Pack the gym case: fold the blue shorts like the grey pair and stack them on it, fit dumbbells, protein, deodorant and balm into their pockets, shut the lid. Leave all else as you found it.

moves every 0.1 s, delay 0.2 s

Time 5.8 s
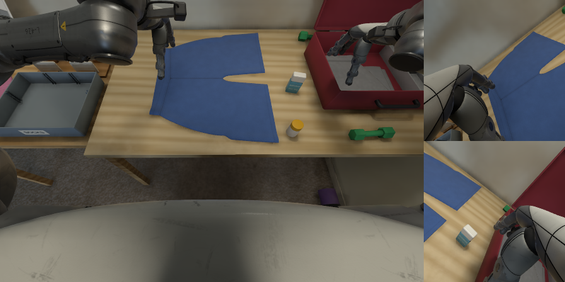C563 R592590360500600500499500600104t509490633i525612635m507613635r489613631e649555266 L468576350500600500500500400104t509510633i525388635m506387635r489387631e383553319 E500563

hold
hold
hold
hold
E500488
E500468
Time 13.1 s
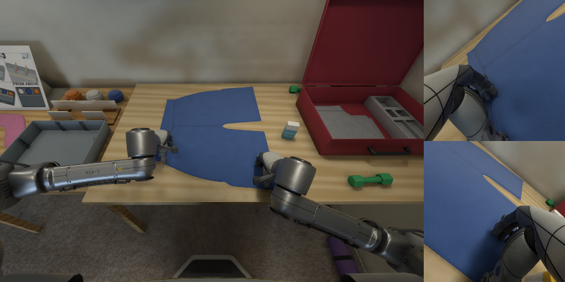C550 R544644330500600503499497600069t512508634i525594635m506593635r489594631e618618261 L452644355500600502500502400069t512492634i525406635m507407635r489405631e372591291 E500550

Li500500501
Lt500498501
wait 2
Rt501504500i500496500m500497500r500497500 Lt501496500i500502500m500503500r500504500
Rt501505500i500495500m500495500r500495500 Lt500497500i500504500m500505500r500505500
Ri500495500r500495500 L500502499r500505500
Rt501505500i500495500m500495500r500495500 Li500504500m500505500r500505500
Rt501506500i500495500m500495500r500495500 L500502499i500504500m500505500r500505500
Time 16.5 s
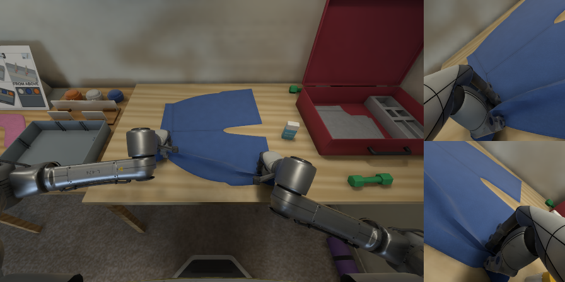C550 R544643330500600503499497600011t515532636i525559636m507559636r489553632e618618261 L453644355500600502501502400010t515468635i525442636m506440635r489446632e372591291 E500550

Rt501513497i498494498m499497498 Lt501496500m500505500
Rt504531489i495485493m499493495 Lt501495499i499501500m500501500
Rt506546478i493477488m498488492 Lt503476492i496511495m499506497
Rt507548475i493474486m499486492 Lt505459482i493521490m499511494
Rt506546475i495473485 Lt507450472i492527485m499515491
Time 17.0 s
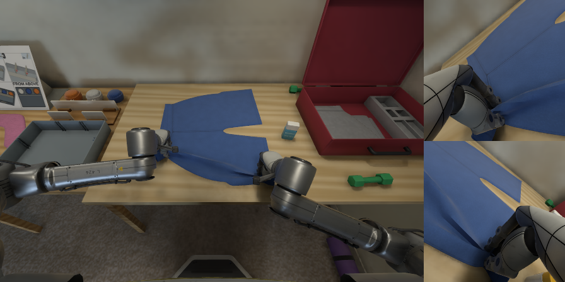C550 R544643330500600503499497600005t516534634i525554636m506555635r489551632e618618261 L453643355500600502501502400004t516465635i526446636m507445636r489448632e372591291 E500550

Rt506546475 Lt507451473m499514492
Rt507546474i492473485m502485492 Lt507451473m499515492
Rt507546475 Lt507452472
Rt507546475m501484492 L499503500500500500500t507451472
Rt507546475 L499502500t507451473
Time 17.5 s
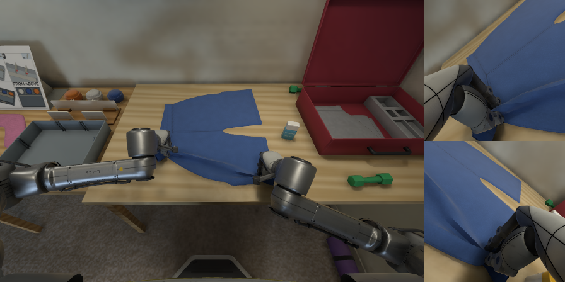C550 R544643331500600503499497600002t516537634i525554636m504555635r489551632e618619261 L453644355500600502501502400000t516463635i525447635m506445635r489448632e372591291 E500550

R500502499t507546475i491472485 L499501499t507451473
R500501499t507546475 Lt507451473
Rt507547474m499483491 L499500500t507451473
R501501499t507547474 Lt507451473
Rt507548474m499483491 Lt507451473
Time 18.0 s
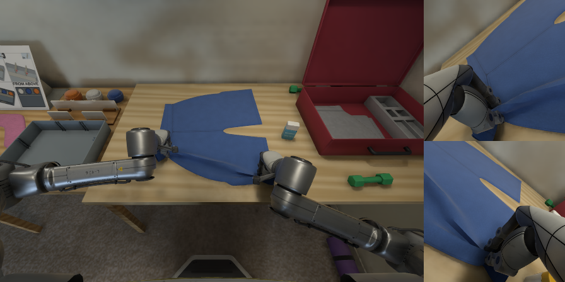C550 R544643330500600503499497600001t516537634i526553635m506555636r489551632e618618261 L453643355501600502501502400000t516462635i525447635m506445636r489448632e372591291 E500550

R500500498t507548474 L499500499t507451473
Rt507548474m498482491 Lt507451473
R500501499t507548473 Lt507451473
Rt507548473 Lt507451473
Rt507548473 Lt507451473
R500501499t507548473 Lt507451472m500516491
Rt507548473 Lt507451472
Rt507549473 Lt507451472
Rt507549473 Lt507451473
Rt507549473 Lt507451473
Rt507549473 Lt507451473
R500500499t507548473 Lt507451473
R500498499t507548473 L499498500t507451473
R500495499t507549473 L499496500t507451473
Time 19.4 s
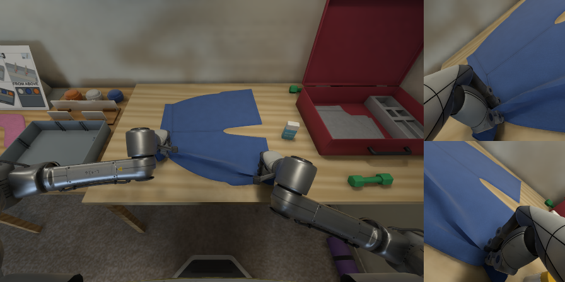C551 R544643330500600503499497600000t516537635i526553635m507555637r489551632e618618261 L453643355500600502501502400000t516462635i525447635m505445636r489448632e372591290 E500550

R500491500t507549473 L499494500t507451472
R500486501t507549473 L500492500t507451472
R500483502t507548473 L500491500499500500500t507451472
R500481503499500500500t507548473 L500490501t507451472
R500478505t507548473 L500488502t507451472
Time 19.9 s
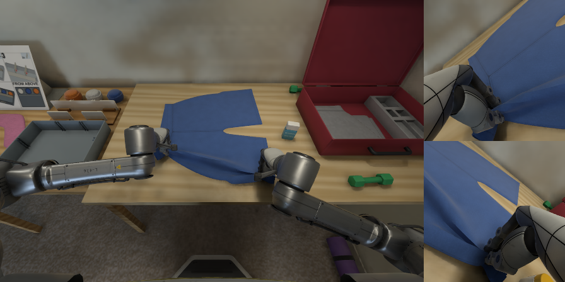C551 R544638331500600503499497600000t516537635i526553635m507555637r489551632e618618263 L453641355500600502501502400000t516462635i525447635m505445636r489448632e371590291 E500550

R500476506t507549473e491500517 L500487503t507451472
R500475508499500500500t507549473e479512512 L499486504499501500500t507451472
R500475509t507548473e473515512 L499486505t507451472
R499476510t507548473e477508517 L499486505t507451472
R499476511t507548473 L499487505t507451472
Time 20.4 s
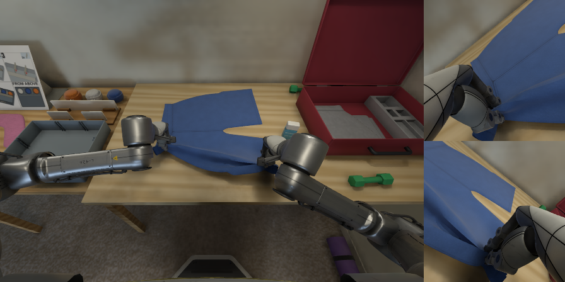C551 R544626334499600501499499600000t516538635i526553635m507555638r489551632e613619270 L452634357501600500500500400000t516462635i525447635m505445636r489448632e371586293 E500550

R500476512t507549473 L499487506t507451472
R500477515500500500500t507549473 L499487507t507451472
R500477517t507548473 L499487508t507451472
R500478519t507548473 L500489508t507451472
R501480521t507548473 L500489508t507451472
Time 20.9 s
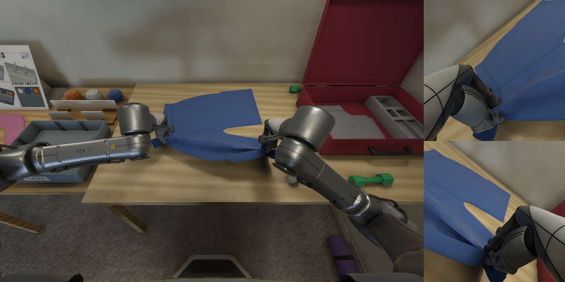C551 R543614342499600501499499600000t516538635i526553635m507555638r489551632e605618281 L452628360501600500500500400000t516462635i525447635m505445636r489448632e371581295 E500550

R501482522t507548473e501482522 L500489508t507451472
R500483522t507548473e508475522 L500490508t507451472
R500485522t507549473e512472520 L500492509t507451472
R500487522t507549473e513472518 L500492510t507451472
R501487522t507549473e512471516 L500493509t507451472
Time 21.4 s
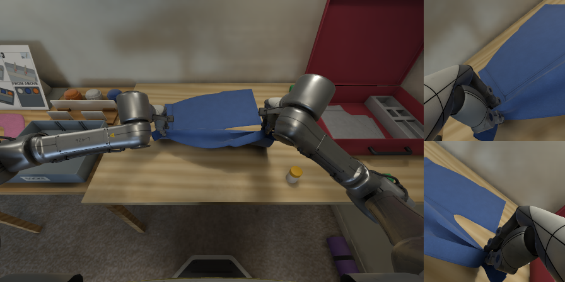C551 R543604353500600500499500600000t516538635i526553635m507555638r489551632e605609293 L452623365501600500500500400000t516462635i525447635m505445636r489448632e372578298 E500550

R501487523t507549473e511471515 L499493509t507451472
R500489523t507549472e510471514 L500494509t507451472
R499491522t507549472e508473513 L500495509t507451472
R500492520t507549472 L500495508t507451472
R500494517t507549472 L500495506t507451472
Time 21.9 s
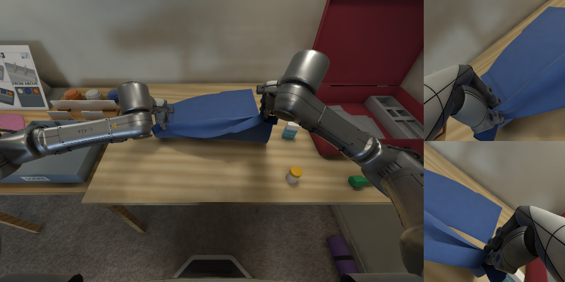C551 R543599366500600500499500600000t516538635i526553635m507555638r489551632e610594302 L452620371501600500500500400000t516462635i525447635m505445636r489448632e373576301 E500550

R500496514t507549472 L500497504t507451473
R500496511t507549472 L500498504t507451473
R500497507t507549472 L500498502t507451472
R500498504t507549472 L500498501t507451472
Rt507549472 Lt507451472
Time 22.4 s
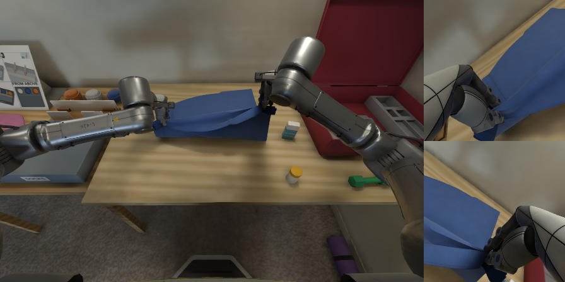C551 R543596375500600501499499600000t516538635i526553635m507555638r489551632e610588306 L452619374501600500500500400000t516462635i525447635m505445636r489448632e374575302 E500550

Rt507549472 Lt507451472
Rt507549472 Lt507451472
Rt507549472 Lt507451472
Rt507549472 Lt507451472
Rt507549472 Lt507452472
Rt507549472 Lt507452472
Rt507549472 Lt507451472
Rt507549472 Lt507451472
Rt507549472 Lt507451472
Rt507548472 Lt507451472 B502500500
Rt507548472 Lt507452472 B510500500
Rt507549472 Lt507452472 B521500500
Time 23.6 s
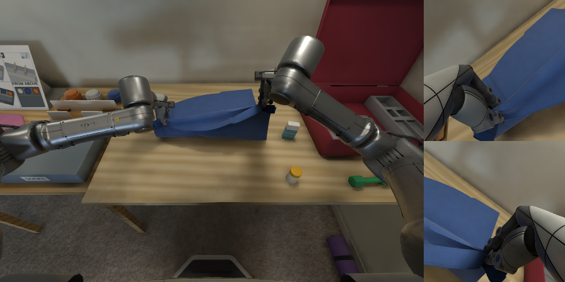C551 R543596375500600501499499600000t516538635i526553635m507555638r489551632e609588307 L452619374501600500500500400000t516462635i525447635m505445636r489448632e375575303 E500550

Rt507549473 Lt507451472 B532500500
Rt507549473 Lt507451472 B540500500
Rt507548472 Lt507451472 B544500499
Rt507548472 Lt507452472 B541500499
Rt507548472 Lt507452472 B534500500
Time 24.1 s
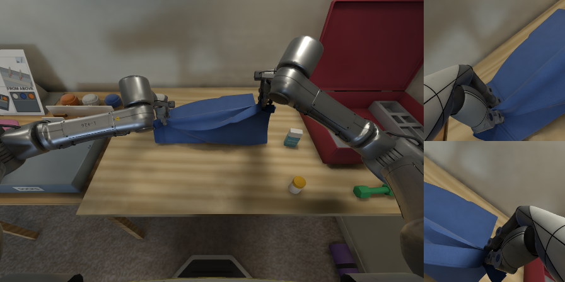C551 R543596376500600501499499600000t516538635i526553635m507556638r489551632e609588308 L452619375501600500500500400000t516462635i525447635m505445636r489448632e375575303 E500550

Rt507548473 Lt507451472 B525500500
Rt507548473 Lt507451472 B513500500
Rt507548473 Lt507451472
Rt507549472 Lt507452472
Rt507549472 Lt507452472
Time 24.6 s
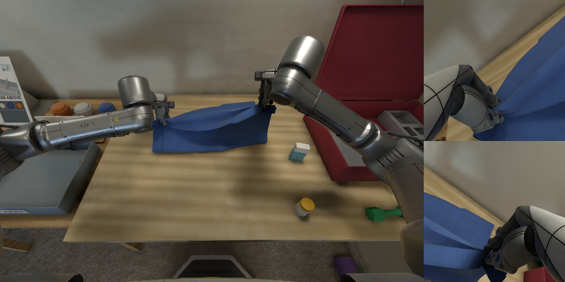C551 R543596375500600501499499600000t516538635i526553635m507556638r489551632e610587305 L452619374501600500500500400000t516462635i525447635m505445636r489448632e374575301 E500550

Rt507548472 Lt507452472
Rt507548472 Lt507451472
Rt507548473 Lt507451472
Rt507548473 Lt507452472
Rt507548472 Lt507452472
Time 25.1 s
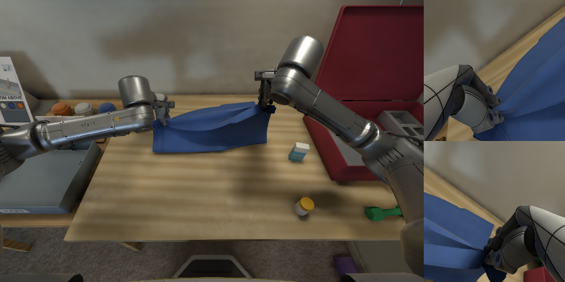C551 R543596375500600501499499600000t516538635i526553635m507556638r489551632e609588307 L452619375501600500500500400000t516462635i525447635m505445636r489448632e375575302 E500550

Rt507549472 Lt507452472
Rt507548472 Lt507451472
Rt507548473 Lt507451472
Rt507548473 Lt507452472
Rt507548472 Lt507452472
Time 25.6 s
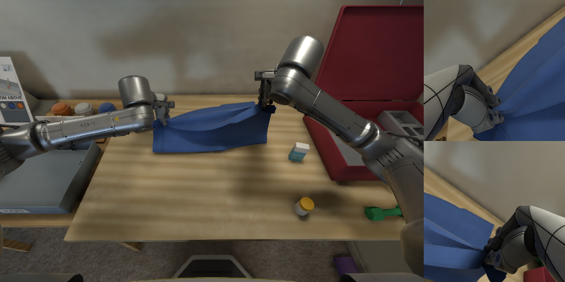C551 R543596375500600501499499600000t516538635i526553635m507556638r489551632e609588307 L452619375501600500500500400000t516462635i525447635m505445636r489448632e375575303 E500550

R500499500t507548472 Lt507452472
R500499501t507548472 L500499500t507452472
R500500503499500500500t507548473 L500500502499500500500t507452472
R500501506498500500500t507548473 L500500502498500500500t507452472
R500502509498500500500t507548473 L500501503498500500500t507452472
R499503511498500500500t507549472 L499502503498500500500t507452472
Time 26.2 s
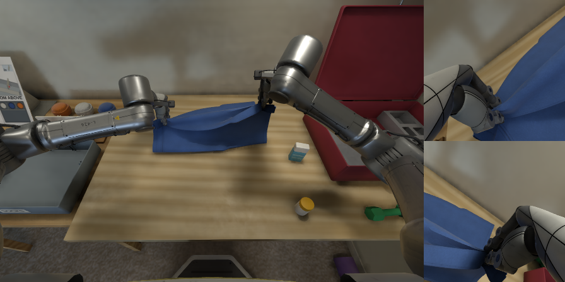C551 R543597377500600500499500600000t516538635i526553635m507556638r489551632e609587307 L452619375501600499500499400000t516462635i525447635m505445636r489448632e375575303 E500550

R500504514497500500500t507549472 L499504504497500500500t507452472
R500505516497500500500t507548472 L500504505497500500500t507452472
R500507517497500500500t507548472 L500505506497500500500t507452472
R499509516497500500500t507548472 L499504507497500500500t507452472
R499509516497500500500t507549472 L499505507496500500500t507452473
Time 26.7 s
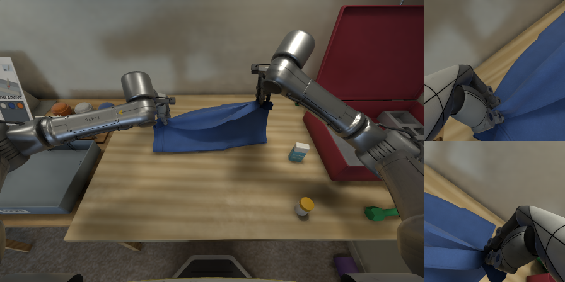C551 R542599384500600494499506600000t516538635i526553635m507556638r489551632e606586310 L452621378501600494500494400000t516462635i525447635m505445636r489448632e377575305 E500550

R499509516497500500500t507549472 L500505506496500500500t507452473
R499510516496500500500t507549472 L500505505496499500500t507452472
R499511515496500500500t507549472 L499505505496499501500t507452472
R499511515497500500500t507549472 L499505505497500501500t507452472
R499512515497500500500t507549472 L500505505497500500500t507452473
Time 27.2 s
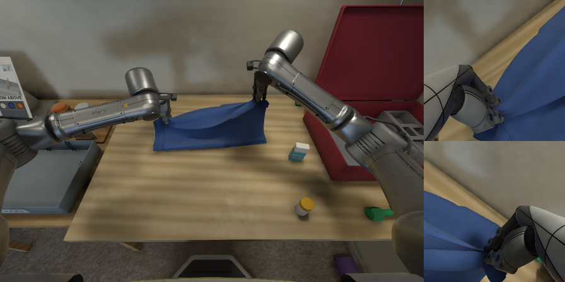C551 R542605393500599486499514599000t516538635i526553635m507555638r489551632e600585314 L451624381501599486501486401000t516462635i525447635m505445636r489448632e380574307 E500550

R500513514497500500500t507549472 L500506505496500500500t507452473
R500513514497500500500t507549472 L500506505496500500500t507452472
R500514514497500500500t507549472 L499507505497500500500t507452472
R500515513497500500500t507549472 L499507504497500500500t507452472
R500516512497500500500t507549472 L500506504496500500500t507452473
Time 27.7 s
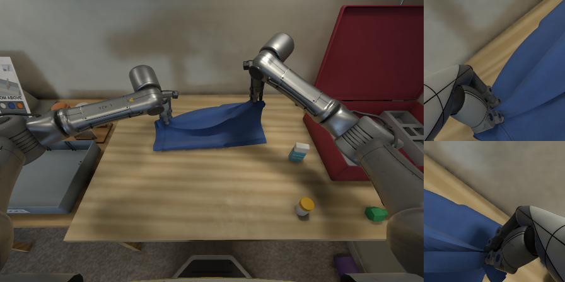C551 R541613401500598479499521598000t516538635i526553635m507555638r489551632e594583318 L451628384500598479501479402000t516462635i525447635m505445636r489448632e383574310 E500550

R500518512497500500500t507549472 L500506504496500500500t507452473
R501519512497500500500t507549472 L500507505497500500500t507452473
R500520512497500500500t507549472 L500507504497500500500t507452472
R500519511497500500500t507549472 L500507503497500500500t507452472
R500519509498500500500t507549472 L500506503497500500500t507452473
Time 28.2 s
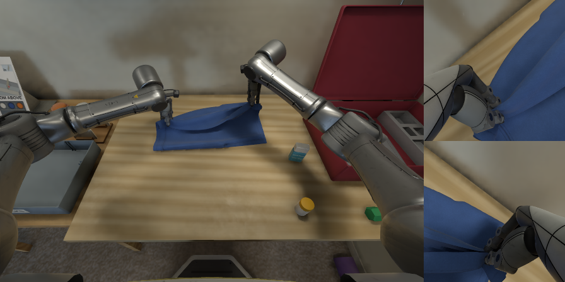C551 R541623408500596472499528596000t516538635i526553635m507555638r489551632e586583321 L451633387501596472501472404000t516462635i525447635m505445636r489448632e386575312 E500550

R500517508498500500500t507549472 L500505503497500500500t507452473
R500514506t507549472 L501504502498500500500t507452473
R500510505499500500500t507549472 L500504501498500500500t507452472
R501508502t507549472 L500502500t507452472
R501505501t507549472 L500501500t507452473
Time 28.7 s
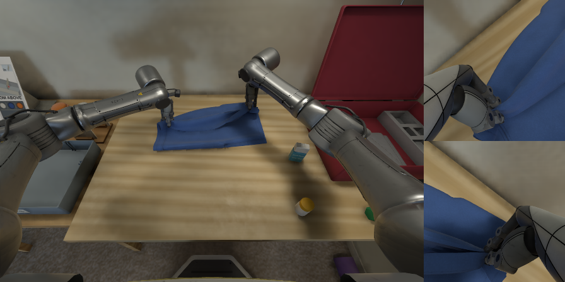C551 R541633413500595467499533595000t516538635i526553635m507555638r489551632e578582324 L451636388501594467501467406000t516462635i525447635m505445636r489448632e390576314 E500550

R501504500500500499500t507549472 Lt507452473
Rt507549472 Lt507452473
Rt507549472 L500499499t507452473
Rt507549472 Lt507452472
Rt507549472 L501499499499500500500t507452472
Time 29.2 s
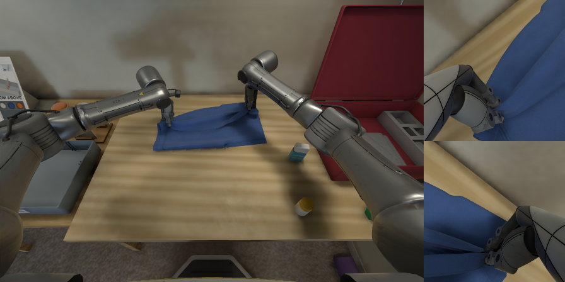C551 R541635415501594467499533594000t516538635i526553635m507555638r489551632e575582325 L451637389501594466501466406000t516462635i525447635m505445636r489448632e391576314 E500550

Rt507549472 Lt507452473
Rt507549472 Lt507452473
Rt507549472 Lt507452473
Rt507549472 Lt507452473
Rt507549472 Lt507452472
R501498497t507549472 Lt507452472
Rt507549472 Lt507452473
R501499498t507549472 Lt507452473
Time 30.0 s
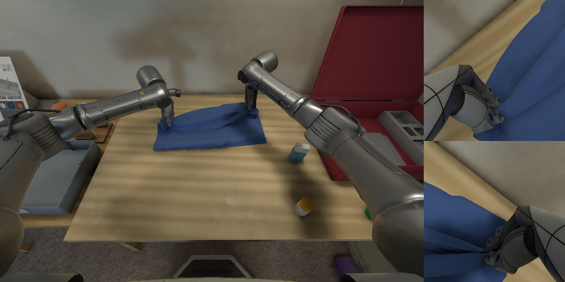C551 R541635414501594467499533594000t516538635i526553635m507555638r489551632e576582325 L451637389501594465501465406000t516462635i525447635m505445636r489448632e391576315 E500550

Rt507549472 Lt507452473
Rt507549472 Lt507452473
Rt507548473 Lt507452474
Rt505540481i494482491m498489493r499507502 Lt505460481i494519491m501508495r499494501
Rt498507498i501512503m500517501r499528504 Lt498494498i500489502m502482502r499476504
Rt494468501i501544503m500542501r500549502 Lt494533501i501456503m501456502r500456502
Rt493454499i500551500m501545499r501547498 Lt493546499i502452501m500453500r501455499
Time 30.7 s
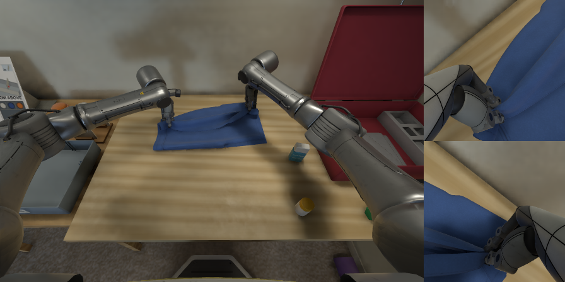C551 R541635414501594467499533594000t516538635i526554636m506556637r489555633e576582325 L451637389501594465501465406000t517461635i526446636m506444636r489445632e391576315 E500550

Rt492452499i499539498m500533498r501530496 L500499499t492548498i500456497m499466498
Rt497477497i497520496m500519496r500514496 Lt497523497i498479496m500483497r500485497
Ri498507498m500509498 Li497492497m500494498r500492498
Li498499499
Rr500501500 Lt500499500r500497499
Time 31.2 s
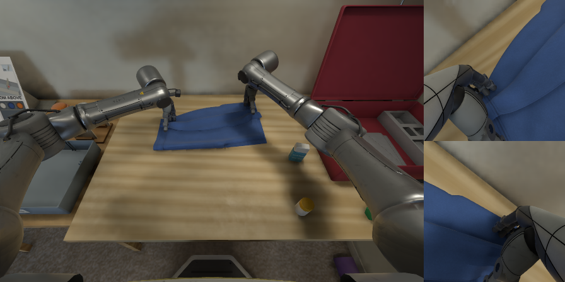C551 R541635414501594467499533594097t509493634i525607636m507606636r489608632e576582325 L451637389501594465501465406099t509508634i526391636m507393636r489395632e391576315 E500550

hold
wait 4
R500498499 L500497499501500500500
R500496499501500501500 L500495500502500500500
R500492499503500501500 L500492501503500500500
R501488500505500500500 L499488502505500501500
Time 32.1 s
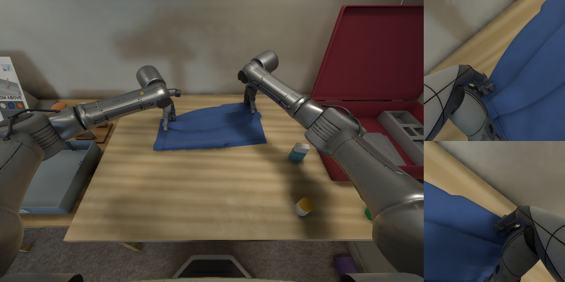C551 R541635414501594467499533594099t509493634i525609635m507609635r489609631e576582325 L451637389501594466501466406099t509507634i525392635m507391635r489391631e391576314 E500550

R502485500506501500500 L499484502506500501500e496493500
R502484500506501500500 L499483502506500500500
R501484501506500500500e507496500 L499484502506500500500
R501485501505500500500 L499484502506500500500
R501485501505500501500 L499484502506500500500
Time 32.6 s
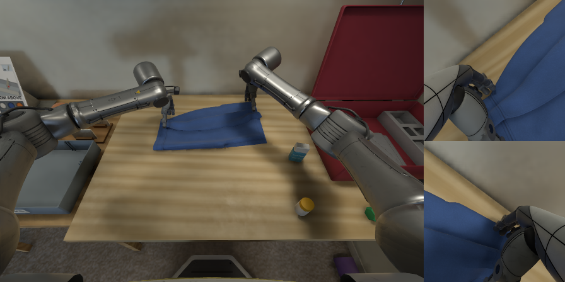C551 R542629415500597475500525597099t509493634i525609635m507609635r489609631e581583323 L451631391500597474501474403099t509507634i525392635m507391635r489391631e388574314 E500550

R501485500506500501500 L499484502506500500500
R501487500505500500500 L499487502505500500500
R501491499503500500500 L500490501503500500500
R500494500 L500495500
L500498500501500500500
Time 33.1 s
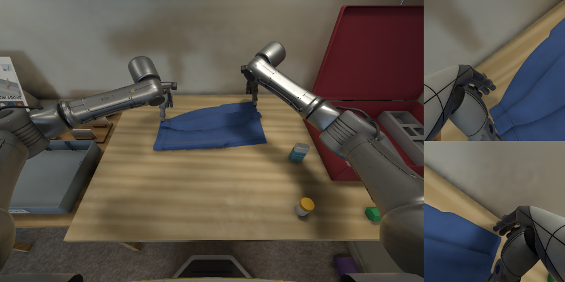C551 R542622417500599485499515599099t509493634i525609635m507609635r489609631e585582322 L450623393500599485501485401099t509507634i525392635m507391635r489391631e385572312 E500550

R500499499 L500499499
hold
R501499498501500500500
hold
hold
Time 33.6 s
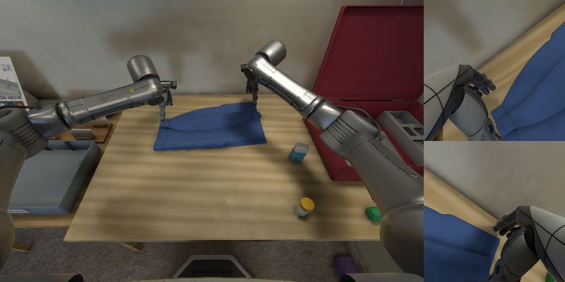C551 R542621417500599486499514599099t509493634i525609635m507609635r489609631e586582322 L450622393500599486501486401099t509507634i525392635m507391635r489391631e385572312 E500550

L501499499
hold
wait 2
R499499497 L502500498
R498500495502500500500 L505500498502500500500
R496501492504500500500 L508501498504500500500
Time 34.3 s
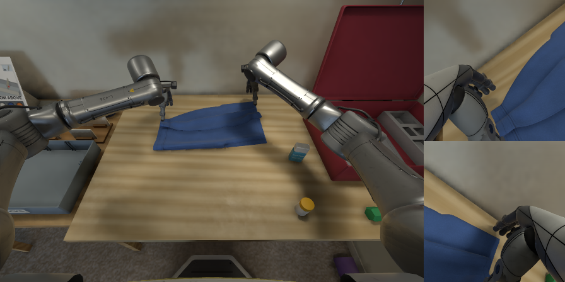C551 R542621417500599487499513599099t509493634i525609635m507609635r489609631e586582322 L450622393500599486501486401099t509507634i525392635m507391635r489391631e385572312 E500550

R493502489505500500500 L512502497505500500500
R490504485507500500500 L517503497507500500500
R489505483509500500500 L521504497509500500500
R488507481509500500500 L522506497510500500500
R488507482510500500500 L520506497510500500500e509514500
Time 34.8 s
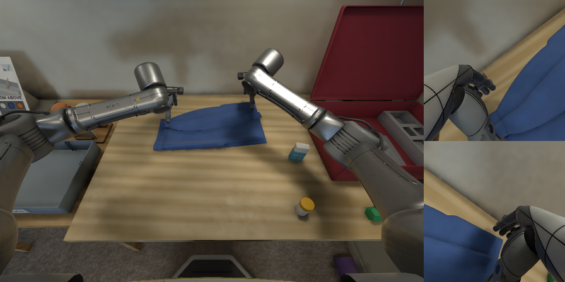C551 R538622412500600496499504600099t509493634i525609635m507609635r489609631e589587318 L456624393500600495501495400099t509507634i525392635m507391635r489391631e387575312 E500550

R489508484510500500500 L518507496510500500500
R490509486510500500500 L516507497511500500500
R491510488510499501500 L515508497511500500500
R493510490510499501500 L512509497510500500500
R495510493508500500500 L509509498508500500500
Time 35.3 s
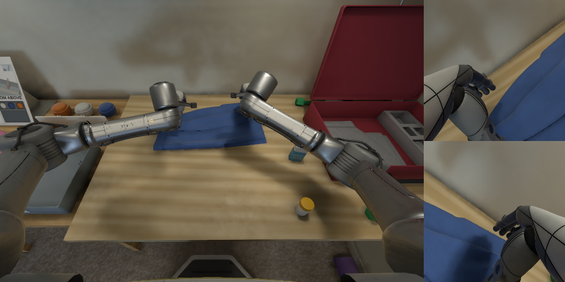C551 R532626405500599515499485599099t509493634i525609635m507609635r489609631e593598310 L466627393500599515501515401099t509507634i525392635m507391635r489391631e391583311 E500550

R496510495507500500500 L507510498507501500500
R496511496506500500500e500509492 L505510499506500500500
R496511496505500500500 L504510499505500500500
R498511497504500500500 L504510499504500499500
R498511497504500500500 L503510499504500500500
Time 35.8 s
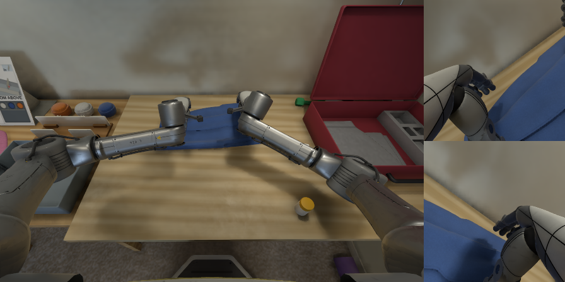C551 R530632403500596529499471596099t509493634i525609635m507609635r489609631e594606303 L470633393499596528501528404099t509507634i525392635m507391635r489391631e394591309 E500550

R498509497503500500500 L502509499503500500500
R498507497502500500500 L501508499503500500500
R499504499502500500500 L501505499
R500503499 L500502499501500500500
hold
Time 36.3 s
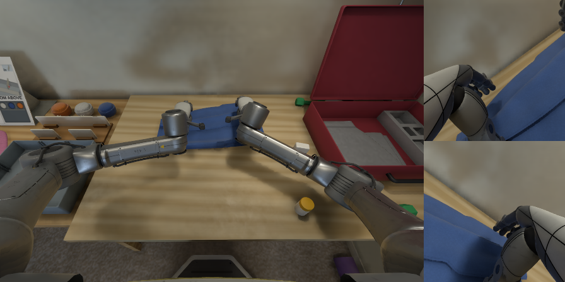C551 R529637402500594534499466594099t509493634i525609635m507609635r489609631e593610300 L471638393499594533501533406099t509507634i525392635m507391635r489391631e395596307 E500550

hold
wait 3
R500499500
hold
hold
hold
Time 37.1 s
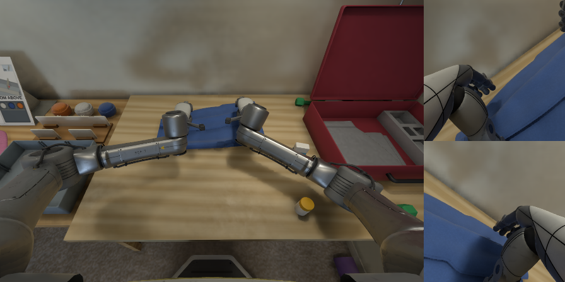C551 R529638402500594534499466594099t509493634i525609635m507609635r489609631e592611299 L471638393500594534501534406099t509507634i525392635m507391635r489391631e395597306 E500550

R500499500 L500499500e501497502
R500500502 L500500501
R499500504 L500500503
R499500506 L500500504
R499499508t500501500 L500499506501500499500
R499499510 L499499507t500499500
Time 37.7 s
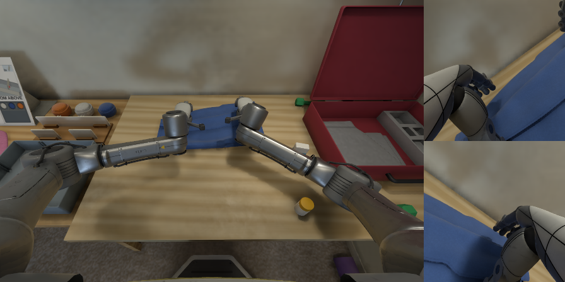C551 R529638404500594534499466594100t509493634i525609635m507609635r489609631e592611300 L471639394499594534501534406099t509507633i525392635m507391635r489391631e396596307 E500550

R499499512501500501500 L498499508
R499499513 L499499509
R500500513 L499500510
R501500512t500502501 L499500510t500498501
R500499512 L500499510
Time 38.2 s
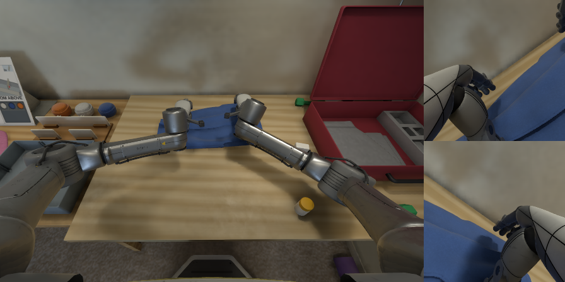C551 R528638410499594535499465594100t509493633i525609635m507609635r489609631e589609303 L471639399500594534501534406099t509507633i525392635m507391635r489391631e397596308 E500550

R500499513 L500499510e505495506
R500499513t501503501 L500500510
R500499513t501504500 L499500511t500497500
R501499513e493493510 L500500510
R501499513 L500500510
